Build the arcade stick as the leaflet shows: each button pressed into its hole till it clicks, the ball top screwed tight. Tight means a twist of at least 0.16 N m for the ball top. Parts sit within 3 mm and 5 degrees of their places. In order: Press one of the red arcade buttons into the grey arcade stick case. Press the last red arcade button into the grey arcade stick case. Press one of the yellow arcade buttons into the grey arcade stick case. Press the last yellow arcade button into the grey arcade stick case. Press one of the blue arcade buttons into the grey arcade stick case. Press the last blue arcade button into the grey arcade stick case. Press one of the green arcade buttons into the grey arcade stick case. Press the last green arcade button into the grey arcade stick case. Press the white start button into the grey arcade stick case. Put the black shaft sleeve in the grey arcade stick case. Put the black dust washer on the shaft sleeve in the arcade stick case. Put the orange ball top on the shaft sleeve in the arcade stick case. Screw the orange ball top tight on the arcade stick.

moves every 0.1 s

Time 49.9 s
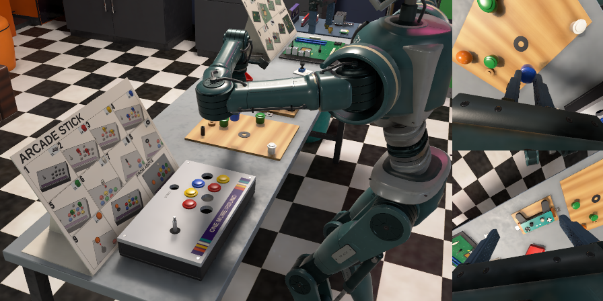C532 R581627634500600500441500419110e654566649 L511672573500600500510500400023e498626502

L490501445
L490500446
L490500446
L489501445
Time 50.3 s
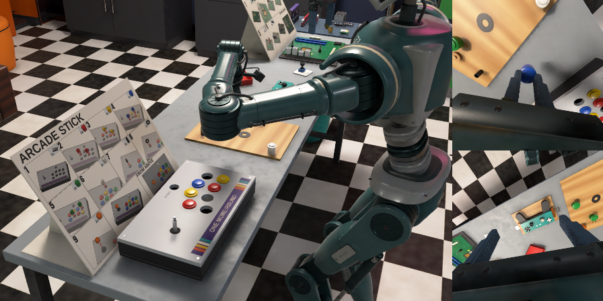C532 R581627634500600500441500419110e654566649 L507672553500600500510500400023e501625478

L489501445
L490501445
L491501444
L491501444
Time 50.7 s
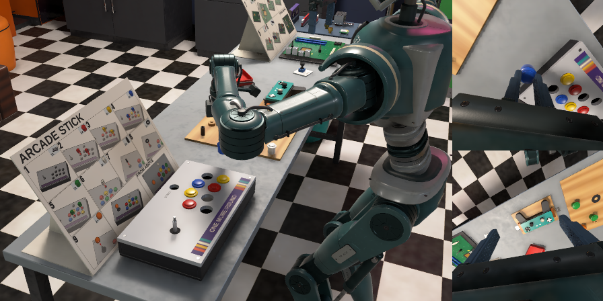C532 R581627634500600500441500419110e654566649 L503672530500600500510500400023e511622455

L491500444
L490500445
L490500445
L490500445
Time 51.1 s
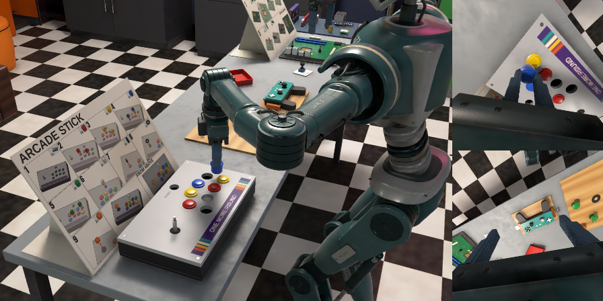C532 R581627634500600500441500419110e654566649 L499672506500600500510500400023e528616437

L489500446
L489500448e536489480
L490500450e533492484
L491501455e527496488
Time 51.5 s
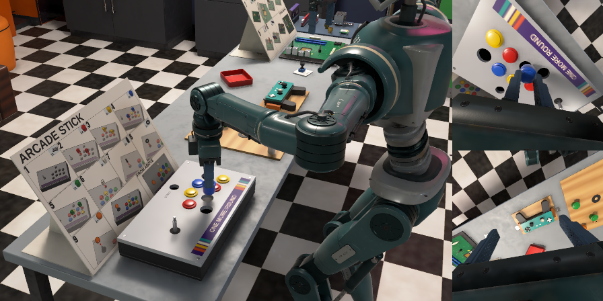C532 R581627634500600500441500419110e654566649 L494672482500600500510500400023e543611428

L494505466e518496493
L497507480
L499506491
hold
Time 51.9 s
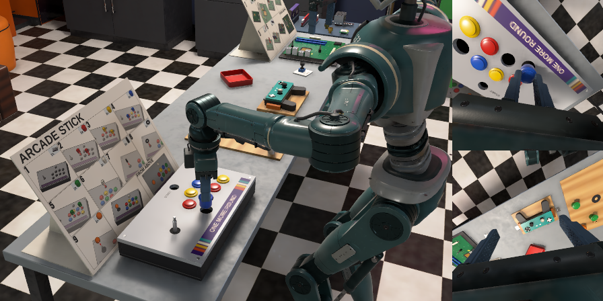C532 R581627634500600500441500419110e654566649 L492675474500600500510500400023e549609426

hold
hold
L501504500
L502508500
L502510500
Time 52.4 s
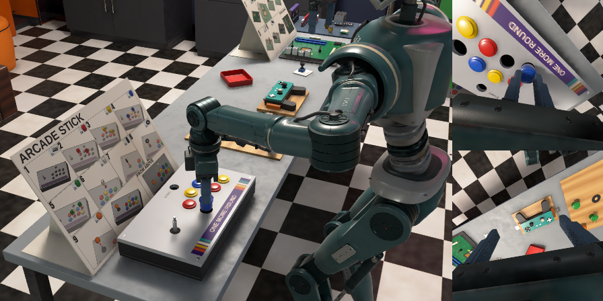C532 R581627634500600500441500419110e654566649 L493677474500600500510500400023e549609426

L501509500
L501512501
L501515501
L501516500
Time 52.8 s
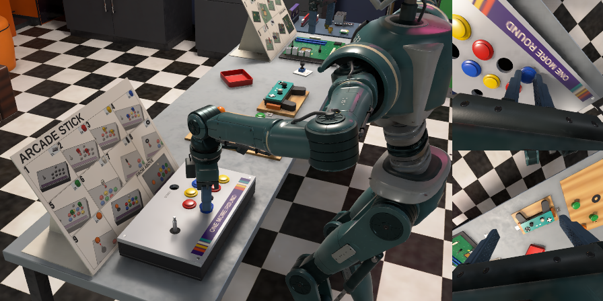C532 R581627634500600500441500419110e654566649 L493682474500600499510499401023e548609426

L502514500
L502505500
L502501500
L502500500
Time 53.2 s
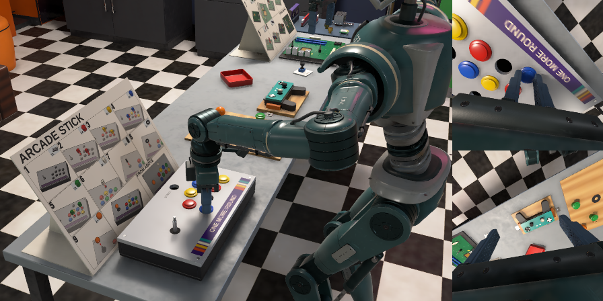C532 R581627634500600500441500419110e654566649 L493683474499600500510500401023e548609426

hold
hold
L500500500500500500500
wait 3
L501500500500500500514
L501500500500500500507
